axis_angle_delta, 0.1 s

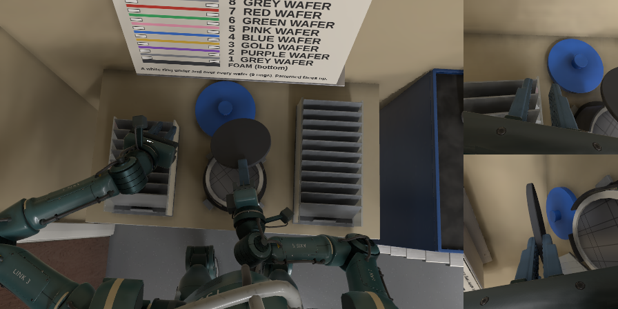R 380 12 1007, 89 13 -43, -41 -17 -90, 8. L 463 205 992, 65 -18 -74, -26 -97 1, 25. Base. Camera 239 29 1957, 17 1 -98, 6 -100 0

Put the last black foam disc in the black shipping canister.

right position: -1.4 0.8 -0.9; rotation: 0.65 0.33 -0.69 7.1; gripper: 0.0
left position: 0.0 0.0 0.0; rotation: 0.14 0.66 0.74 0.1
base: 0.0 0.0 0.0
